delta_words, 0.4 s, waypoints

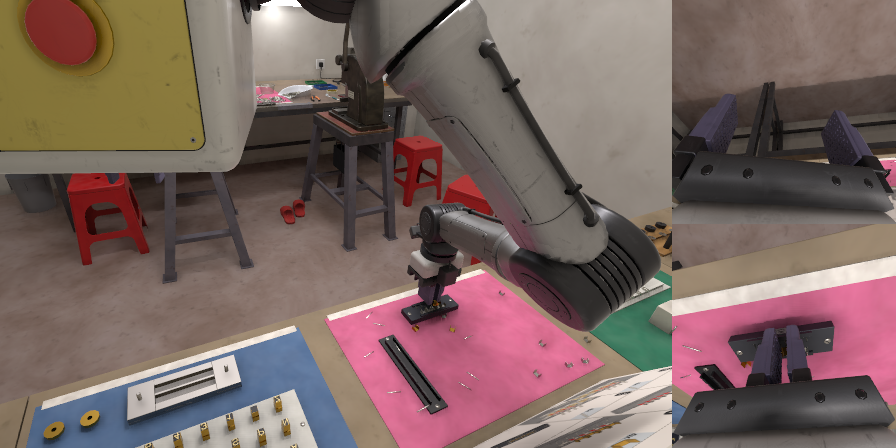R 215 521 609, 0 100 0, 91 0 42, 10. L -464 371 833, 0 100 0, 99 0 10, 94. Base. Camera 554, 2 51 86, 100 -3 0

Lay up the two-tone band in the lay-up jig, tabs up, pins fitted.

R left 1 up 7 tipaway 0 close 1 L near 1 B500500500
